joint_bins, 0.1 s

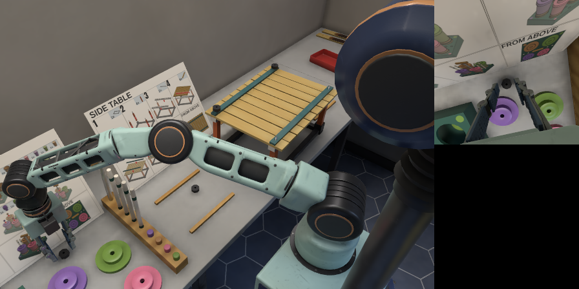R joints -20 72 41 47 -41 72 53, 583 395 40, 0 0 -100, -4 -100 0, 42. Torso joints 346. Base. Camera -75 485 880, 49 -55 -67, -75 -67 0

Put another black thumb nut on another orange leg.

128 130 131 127 125 129 126 78 128 128 128 128
